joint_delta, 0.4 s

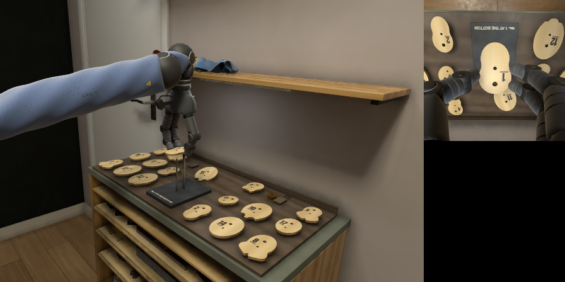R joints 36 4 23 73 -31 -109 -63, 910 -440 163, 3 0 -100, 31 95 1, 45, tips 0 -34 176, 15 32 178, -15 34 178. Torso joints 946. Base. Camera 199 -949 441, 84 47 -28, 50 -86 4

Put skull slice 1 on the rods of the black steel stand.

R497502498496500507502485t500513497i500490498m500489497 B500500500
